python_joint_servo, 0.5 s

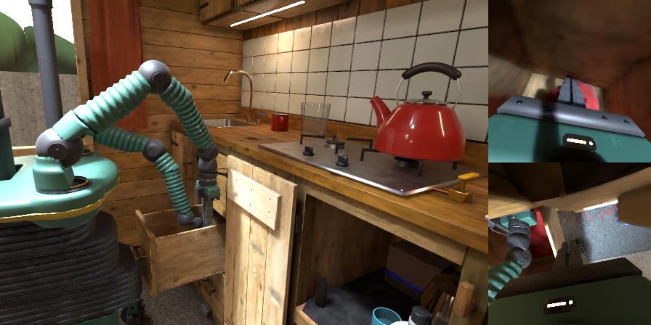R joints 2 46 14 103 -18 33 18, 494 -131 631, 0 0 -100, 9 -100 0, 7. L joints -16 100 9 63 -146 40 158, 659 51 409, 78 7 -63, 9 -100 0, 3. Torso joints 444. Base. Camera 164 -1095 1117, 43 87 -25, 90 -43 4
right.servo_j([0.038, 0.802, 0.242, 1.805, -0.322, 0.571, 0.315])
right.gripper.move(0.007)
left.servo_j([-0.284, 1.745, 0.161, 1.102, -2.552, 0.706, 2.763])
left.gripper.move(0.003)
torso.move(0.444)
base.move(0.000, 0.000, 0.000)

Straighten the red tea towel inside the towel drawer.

right.gripper.move(0.008)
left.servo_j([-0.276, 1.835, 0.209, 0.914, -2.174, 0.701, 2.554])
left.gripper.move(0.000)
